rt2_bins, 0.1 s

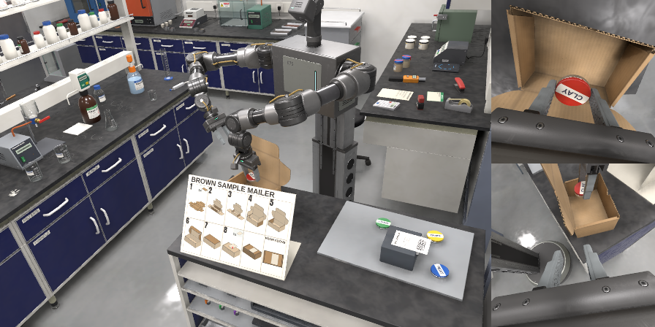R 424 -209 1078, 0 70 -71, 100 0 0, 36. L 483 14 1004, -21 0 -98, 4 -100 -1, 55. Base. Camera 1415 1117 1995, -53 -65 -54, -73 68 -9

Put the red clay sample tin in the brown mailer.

0 128 128 128 128 128 128 172 125 118 120 128 128 128 137 128 128 128
